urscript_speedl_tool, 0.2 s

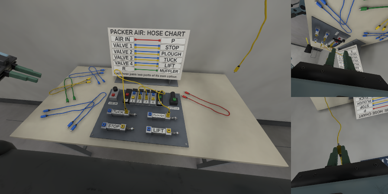R 436 -139 380, 4 65 76, -100 0 6, 13. L -479 269 340, 72 67 18, -25 0 97, 25. Base. Head 5 50. Camera 522, 0 76 64, 100 0 0

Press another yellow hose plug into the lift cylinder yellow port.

speedl(in_tool([-0.001, 0.002, 0.000, 0.00, -0.01, -0.01]), a=5) # right
rq_move(255) # right
speedl(in_tool([0.000, 0.000, 0.000, 0.00, 0.00, 0.00]), a=5) # left
rq_move(197) # left
set_base([0.000, 0.000, 0.00])
set_head([0.00, 0.00])
